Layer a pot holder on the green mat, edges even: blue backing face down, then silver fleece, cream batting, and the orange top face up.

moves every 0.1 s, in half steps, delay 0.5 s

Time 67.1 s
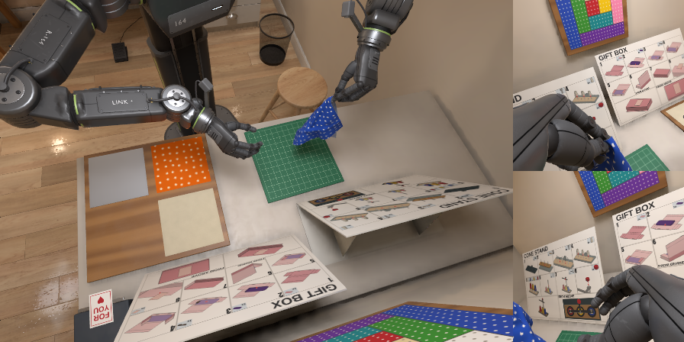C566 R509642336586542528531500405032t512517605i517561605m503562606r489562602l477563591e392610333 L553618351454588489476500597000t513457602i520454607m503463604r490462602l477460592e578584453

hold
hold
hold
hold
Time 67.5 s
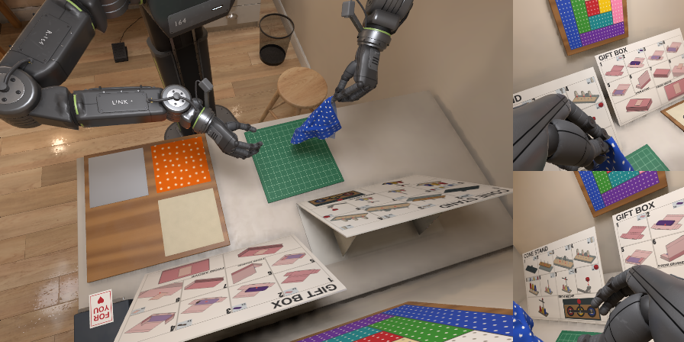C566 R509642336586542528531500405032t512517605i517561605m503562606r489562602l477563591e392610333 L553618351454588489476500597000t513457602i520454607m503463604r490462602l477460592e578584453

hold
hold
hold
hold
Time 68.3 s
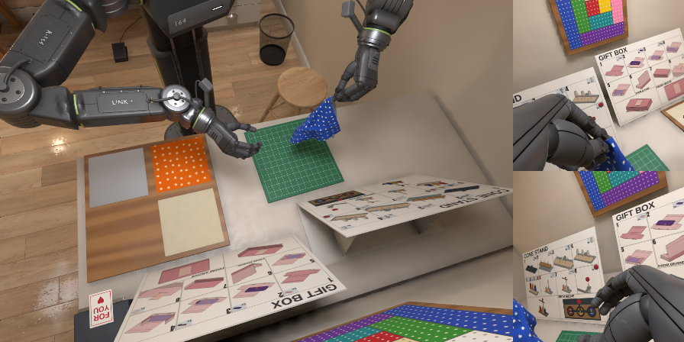C566 R509642336586542528531500405032t512517605i517561605m503562606r489562602l477563591e392610333 L553618351454588489476500597000t513457602i520454607m503463604r490462602l477460592e578584453

hold
hold
hold
hold
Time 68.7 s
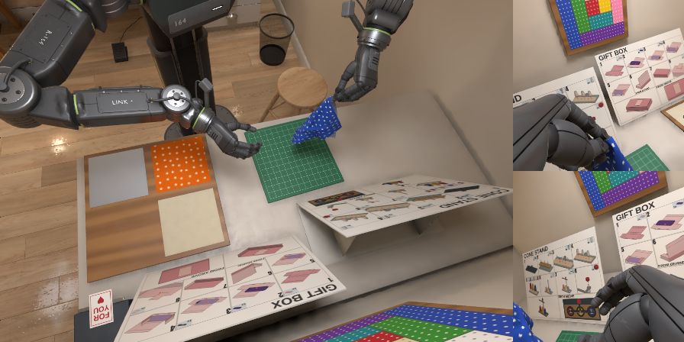C566 R509642336586542528531500405032t512517605i517561605m503562606r489562602l477563591e392610333 L553618351454588489476500597000t513457602i520454607m503463604r490462602l477460592e578584453

hold
hold
hold
hold
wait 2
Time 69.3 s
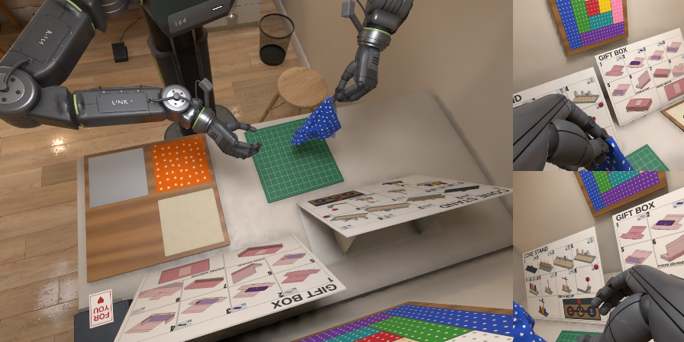C566 R509642336586542528531500405032t512517605i517561605m503562606r489562602l477563591e392610333 L553618351454588489476500597000t513457602i520454607m503463604r490462602l477460592e578584453

hold
R492500499498500504500 L507500499
R482502497496498508500e485496504 L516502498
R472502494493496513500 L525502496
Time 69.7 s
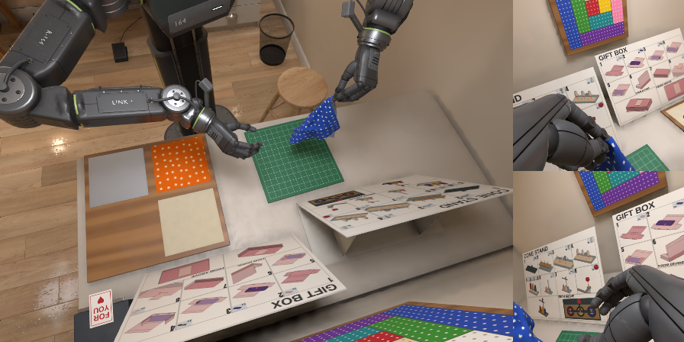C566 R509642336586542528531500405032t512517605i517561605m503562606r489562602l477563591e392610333 L553618351454588489476500597000t513457602i520454607m503463604r490462602l477460592e578584453

R467502491491494515500 L527504496
R463502489490494516500 L532504495500500497500
R460502488489492519500 L533504494
R456504487488492520500 L535504493
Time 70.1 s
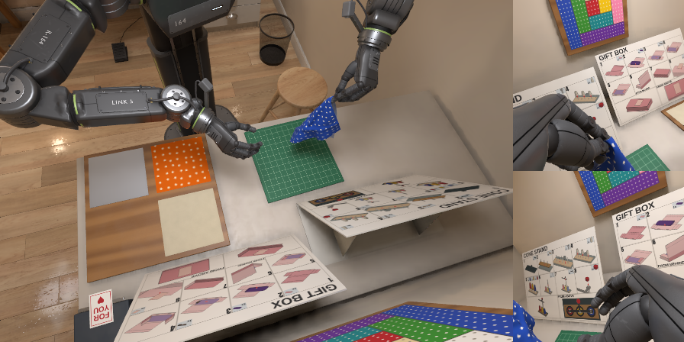C566 R508643336586543527531500405032t512517605i517561605m503562606r489562602l477563591e392610333 L554618351454588489476500597000t513457602i520454607m503463604r490462602l477460592e578584453

R454504488487492523500 L537506491
R452504485487492523500 L538506493
R449504484487490526500 L538506493
R448506483487490526500 L539506492
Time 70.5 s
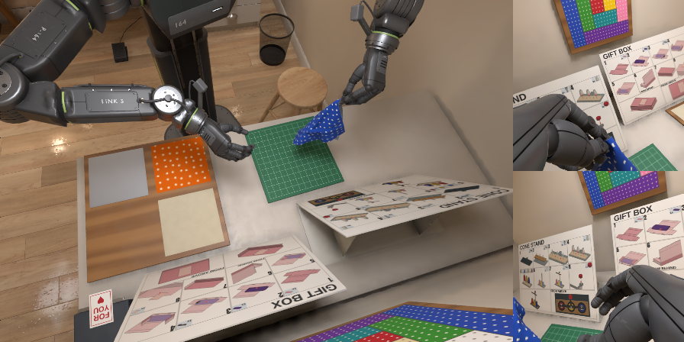C566 R503643334581551527533498406032t512517605i517561605m503562606r489562602l477563591e388607335 L558618350454588489476500597000t513457602i520454607m503463604r490462602l477460592e578586452

R446506484486490527500 L539508492
R446506484486490527500 L541510490
R446506484484490528500 L539510492
R445506482484490528500 L539510492
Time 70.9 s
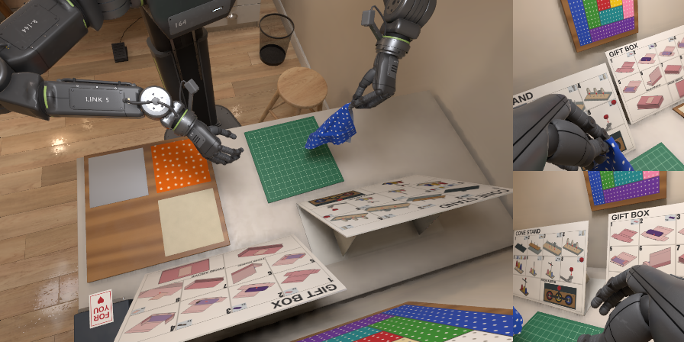C566 R496645332574562527538496407032t512517605i517561605m503562606r489562602l477563591e382603337 L564619348455589489476500597000t513457602i520454607m503463604r490462602l477460592e578588451

R442504482482490529500 L537510491500500497500
R442506482484490528500 L535510493
R442506482485490530500 L533512494
R443508484485488530500 L531512493e495504481
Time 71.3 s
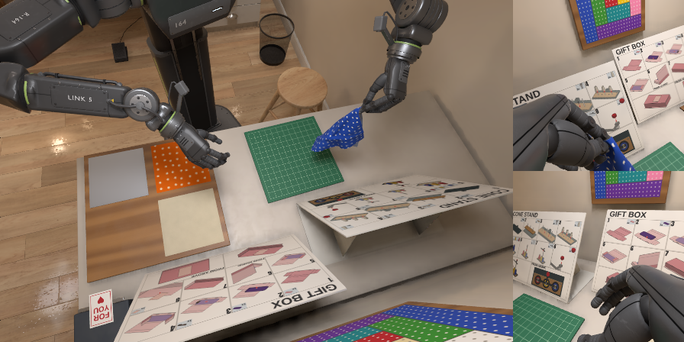C566 R488646329564572526542495410032t512517605i517561605m503562606r489562602l477563591e376600340 L570621347455589489476500597000t513457602i520454607m503463604r490462602l477460592e577589448

R443508484485488530500 L529514495
R445508485484490528500 L529514495
R445506485484490528500 L526514494
R448506486484490528500 L525512496500498497500
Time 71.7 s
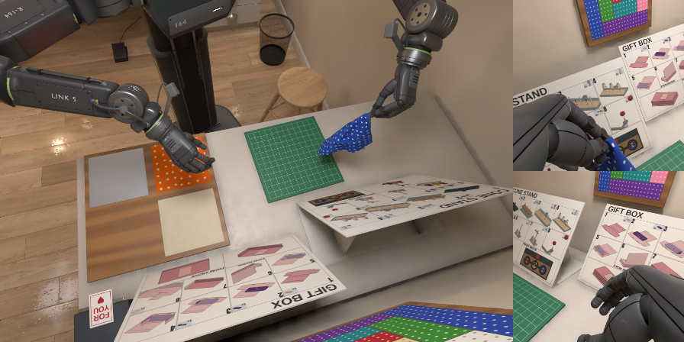C566 R478648326549584521549494413032t512517605i517561605m503562606r489562602l477563591e371598344 L577623345455589489476500597000t513457602i520454607m503463604r490462602l477460592e577591445

R449508487486490527500 L522512498
R450506486484492525500 L520514499
R453506486486492524500 L517514499
R454504488487492523500 L516514498499500498500
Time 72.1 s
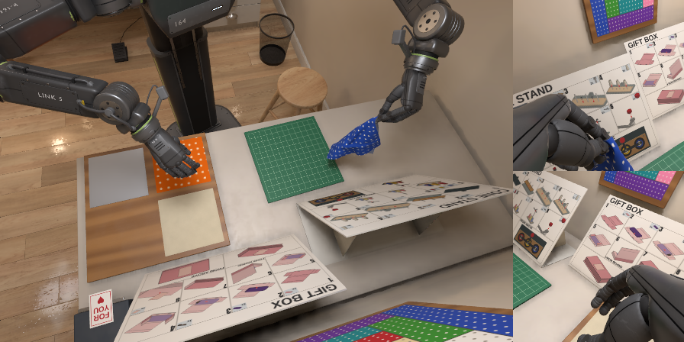C566 R469649323534592517555495416032t512517605i517561605m503562606r489562602l477563591e367598347 L581625343456589490476500597000t513457602i520454607m503463604r490462602l477460592e576592443

R457506488487492523500 L514512499
R460504488489492522500 L514512499
R463504489489494519500 L513510500
R468504492491494517500 L510510500
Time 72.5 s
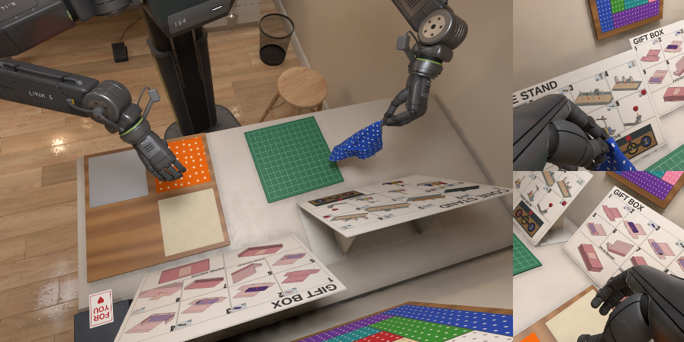C566 R460651320520597510559496420032t512517605i517561605m503562606r489562602l477563591e364600350 L585627342457589489476500597000t513457602i520454607m503463604r490462602l477460592e576593441

R472504494491496515500 L508508501
R480502498
R489500499497498505500
hold
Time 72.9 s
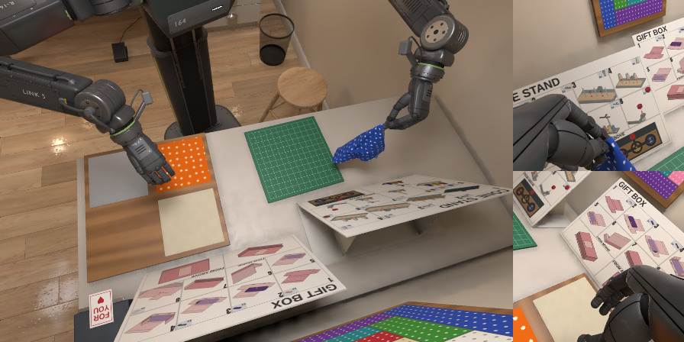C566 R453652318508600505563498422032t512517605i517561605m503562606r489562602l477563591e362601353 L588629342457590489476500597000t513457602i520454607m503463604r490462602l477460592e575595439

hold
hold
hold
hold
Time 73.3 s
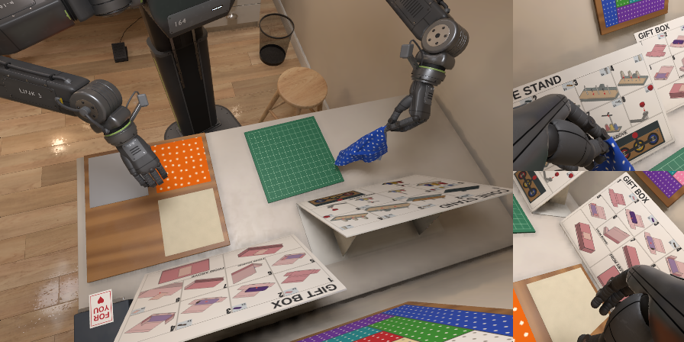C566 R449653316501600501565500424032t512517605i517561605m503562606r489562602l477563591e360602354 L589631341457590489476500597000t513457602i520454607m503463604r490462602l477460592e575596438

hold
L499498506
hold
hold
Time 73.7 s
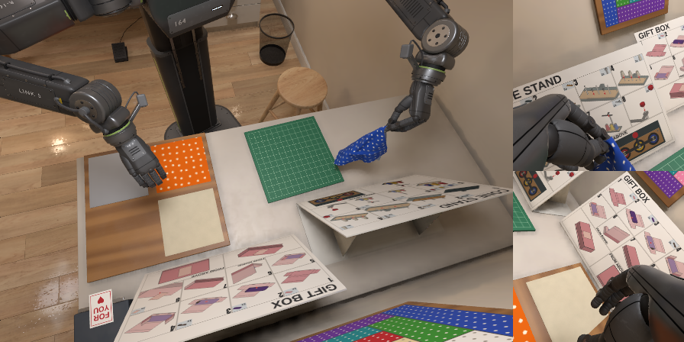C566 R449653316500600500565500424032t512517605i517561605m503562606r489562602l477563591e360602354 L589631341457590489476500597000t513457602i520454607m503463604r490462602l477460592e575596438

hold
hold
hold
hold
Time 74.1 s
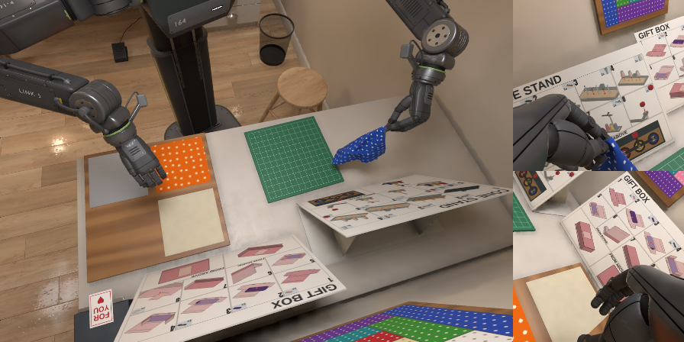C566 R449653316500600500565500424032t512517605i517561605m503562606r489562602l477563591e360602354 L589631342457590489476500597000t513457602i520454607m503463604r490462602l477460592e575596438

hold
hold
hold
hold
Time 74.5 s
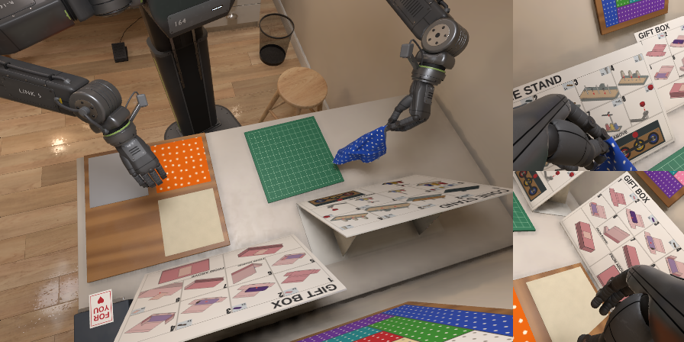C566 R449653316500600500565500424032t512517605i517561605m503562606r489562602l477563591e360602354 L589631342457590489476500597000t513457602i520454607m503463604r490462602l477460592e575596438

hold
L498506504502500499500
L495514504
L493524503500500497500
L487528503
L481528502500500497500
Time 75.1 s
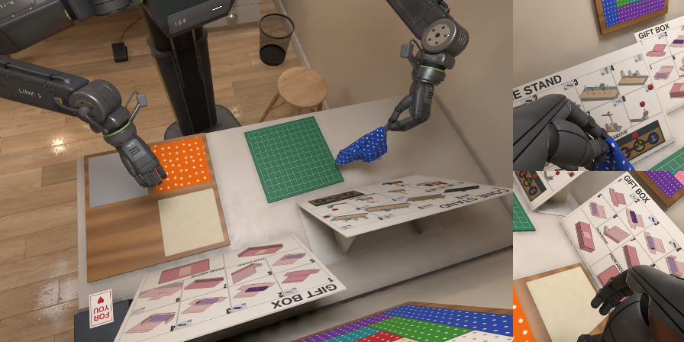C566 R449653316500600500565500424032t512517605i517561605m503562606r489562602l477563591e360602354 L589631342457590489476500597000t513457602i520454607m503463604r490462602l477460592e575596438

L476526502500502497500
L464522503500504497500
L451520503502508496500
L437518502501510494500e502494506
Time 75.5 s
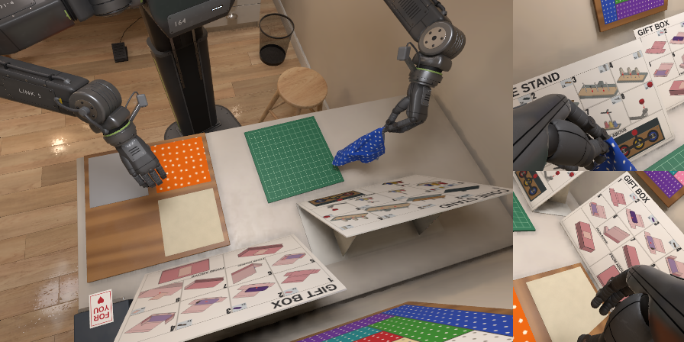C566 R449653316500600500565500424032t512517605i517561605m503562606r489562602l477563591e360602354 L588633342458590490476500597000t513457602i520454607m503463604r490462602l477460592e575597438

L426516500501512494500
L423516500501514494500
L424520501501514494500
L430526505501514494500
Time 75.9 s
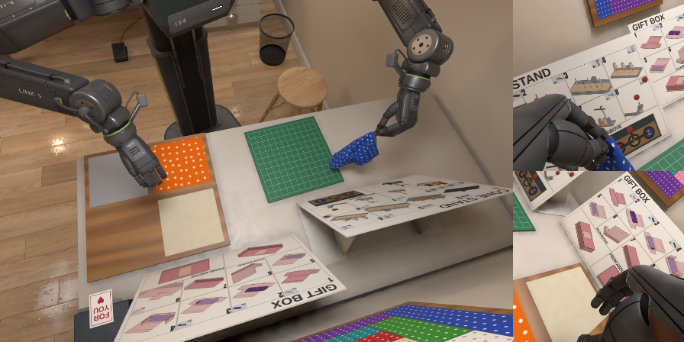C566 R449653316500600500565500424032t512517605i517561605m503562606r489562602l477563591e360602354 L584637342459591490477500597000t513457602i520454607m503463604r490462602l477460592e576598440

L437530507501514494500
L445532508502512493500
L451534509501512492500
L456536509499510493500
